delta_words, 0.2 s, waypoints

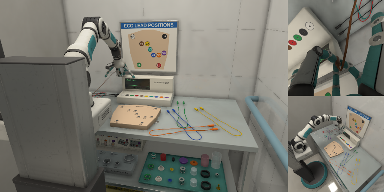R -186 387 1502, 8 94 33, 22 -34 91, 15, tips 0 -11 130, 111 -36 129, 8 12 132, -12 17 142, -111 -36 130. Base. Camera 570, -1 35 94, 100 3 0

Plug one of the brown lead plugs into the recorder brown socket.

R right 20 up 3 near 35 tipnear 3 tipleft 2 close 15t500507494i501500499m494491492r500500500l500500500 B500500500
